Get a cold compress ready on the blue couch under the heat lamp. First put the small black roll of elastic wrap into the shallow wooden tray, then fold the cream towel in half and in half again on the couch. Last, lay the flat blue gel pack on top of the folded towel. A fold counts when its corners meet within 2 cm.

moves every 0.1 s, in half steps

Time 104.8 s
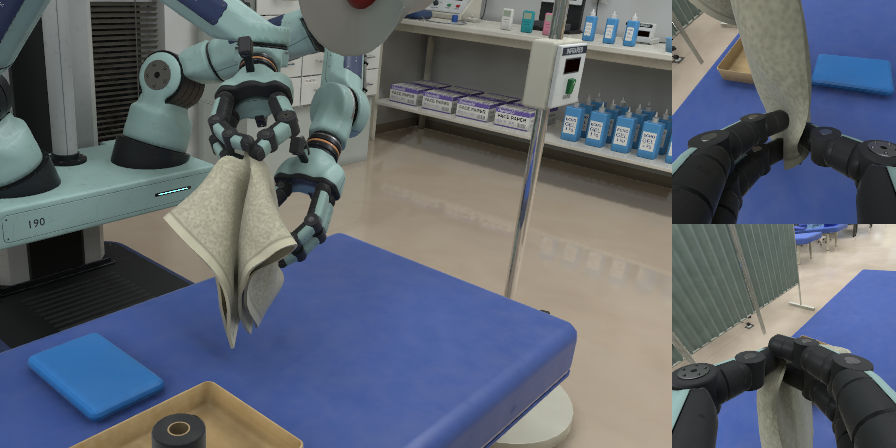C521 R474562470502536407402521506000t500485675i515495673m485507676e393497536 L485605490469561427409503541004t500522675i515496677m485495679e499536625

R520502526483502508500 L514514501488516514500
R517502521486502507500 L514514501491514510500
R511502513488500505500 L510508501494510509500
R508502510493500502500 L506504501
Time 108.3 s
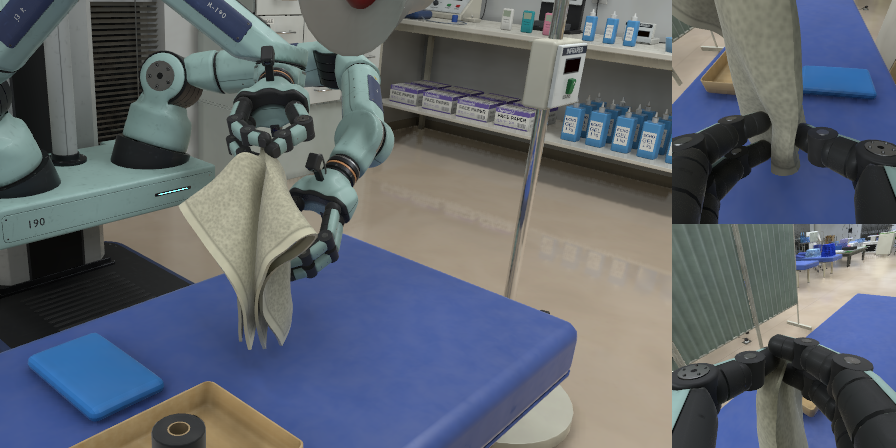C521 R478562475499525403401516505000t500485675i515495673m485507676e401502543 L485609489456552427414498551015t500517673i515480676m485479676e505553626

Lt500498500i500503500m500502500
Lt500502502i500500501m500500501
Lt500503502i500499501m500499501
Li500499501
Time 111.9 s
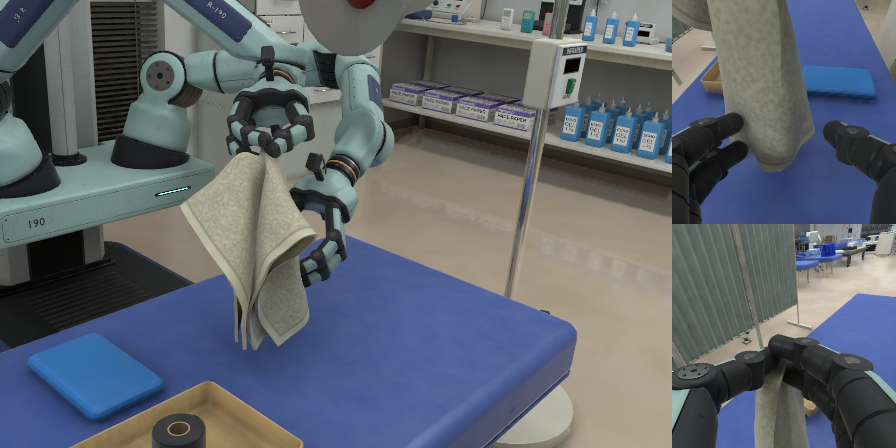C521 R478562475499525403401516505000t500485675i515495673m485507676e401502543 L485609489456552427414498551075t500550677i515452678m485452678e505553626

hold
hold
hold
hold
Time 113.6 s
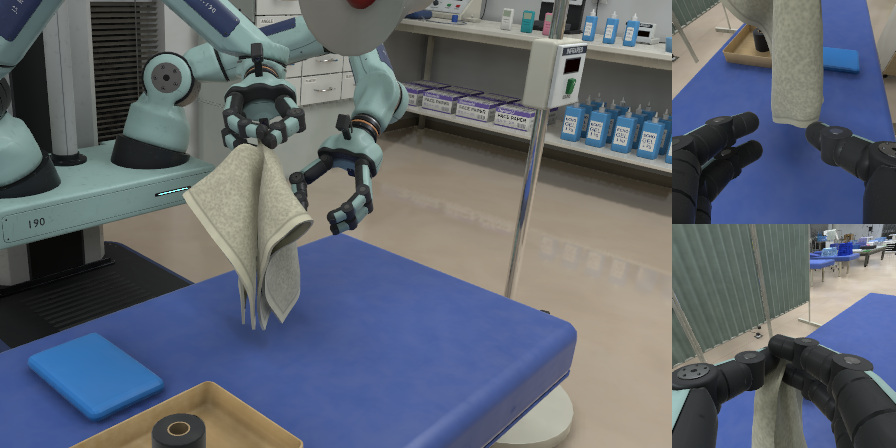C521 R475563491509525404401516495000t500485675i515495673m485507676e396496547 L499601521464559427409497542044t500533676i515467677m485467677e503537653

R488504557500490500500 L528504600513490497500t500490498i500508499m500508499
R488504557500490500500 L530504600513490497500t500501500i500501500m500501500
R488504557500490500500 L530502600513488497500e468460568
R486504556500488500500 L528502600513488497500m500496501
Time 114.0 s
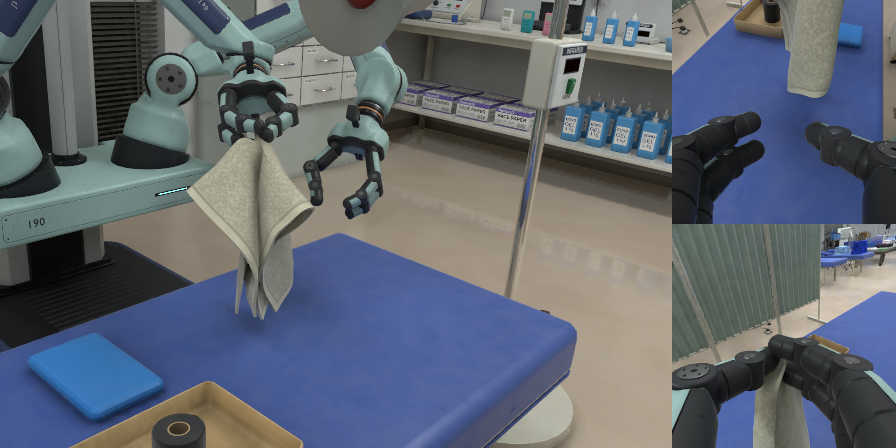C521 R473564502517525405402516487000t500485675i515495673m485507676e393493551 L506602543472566430406496534042t500533676i515468677m485469677e497528668

R488504557500488500500 L528504600513488497500i500498501
R490506555500490500500 L529504598513488497500
R501516552502490500500 L531504599513488497500
R515528545504490501500 L531504599511490497500
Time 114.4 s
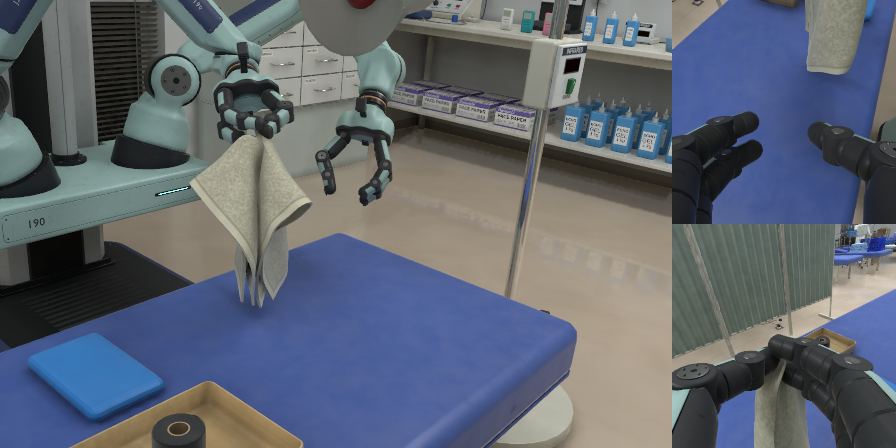C521 R472567514524525406404516479000t500485675i515495673m485507676e392491555 L512603563480572433403496524045t500534676i515467678m485467678e489519681

R533540525504494501500e534524503 L530504600511490497500
R548548506504498499500e547536493 L530504600513488497500
R554554491506500500500 L529504598513488497500
R554552489 L531502599513488497500e457474532
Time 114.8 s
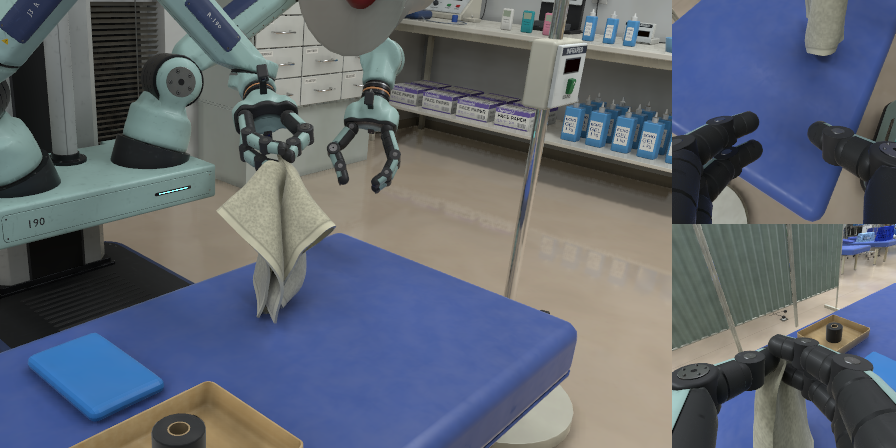C521 R482577515525529408404517479000t500485675i515495673m485507676e400498555 L519603584488578438401497516045t500534676i515467678m485467678e479512689

R554550489504498499500 L531502599513488497500
R555552487506498500500 L531504599513488497500
R552552489506498500500 L529504598513488497500
R554552489506498500500 L528504594511488499500
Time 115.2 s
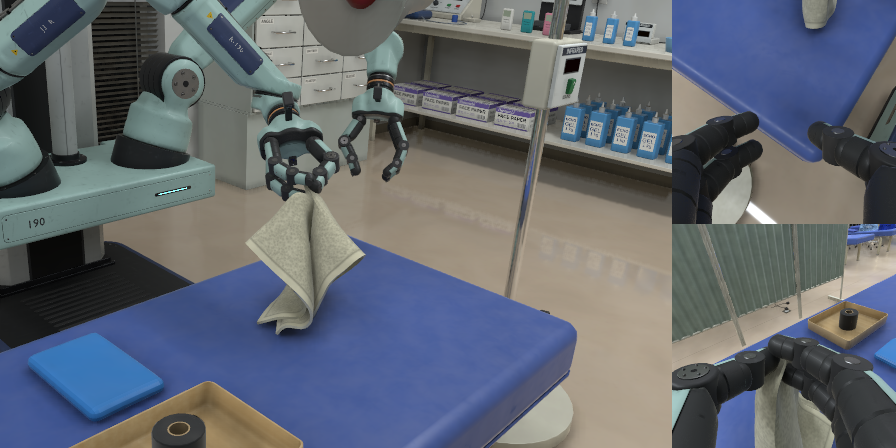C521 R492587513525532409404518480000t500485675i515495673m485507676e410508554 L525604603495582444400499507045t500534676i515467678m485467678e470506695

R554552489504498499500 L518502558506492500500
R554552489504498499500e538554487
R554552489506498500500 L502500500
R554550489507498498500
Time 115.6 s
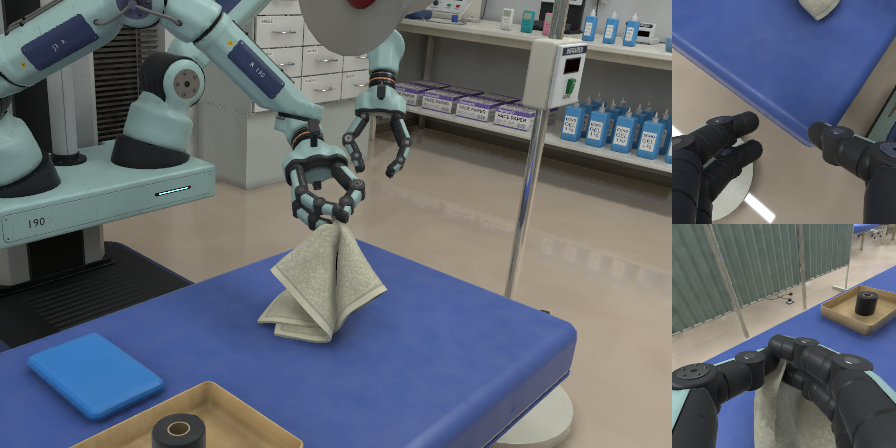C521 R504598510525535410404519481000t500485675i515495673m485507676e418519552 L528605610497584446400499504045t500534676i515467678m485467678e467505696

R554552489505498497500
R554552489504498499500m500481491
R554552489504498499500
R554552489506498500500 L498500500
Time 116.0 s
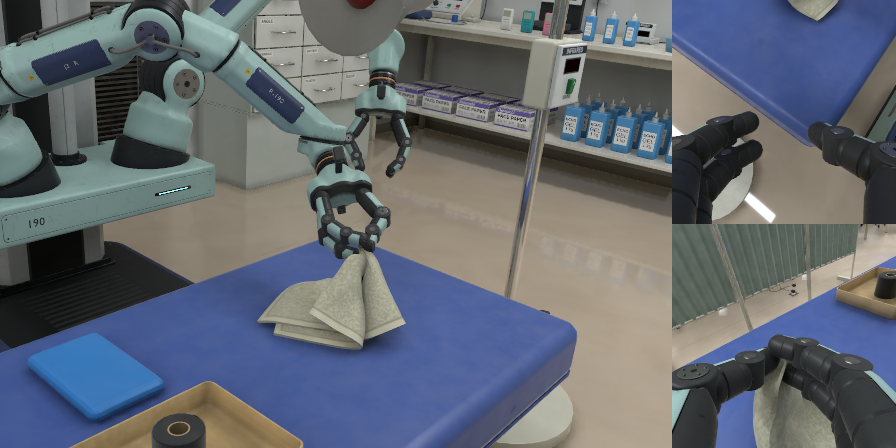C521 R516610508525539411404521482000t500485675i515495673m485507676e426533552 L528604610497584446400499504045t500534676i515467678m485467678e467505696

R554552489506498500500
R554550491504496499500e526574496
R554552491505498497500
R552552489505498497500
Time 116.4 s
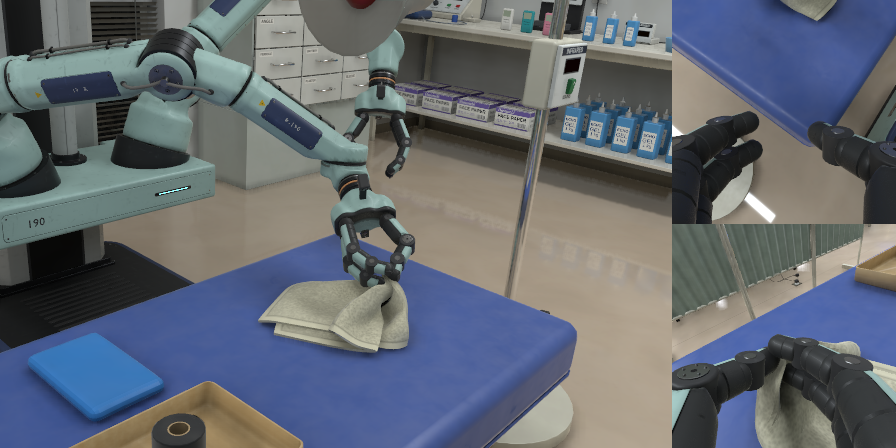C521 R528621505525542413404522483000t500485675i515495673m485507676e431549553 L527605610497584446400499504045t500534676i515467678m485467678e467504696

R552546490504498499500
R548542491504498499500
R535534492
R517518496502498499500
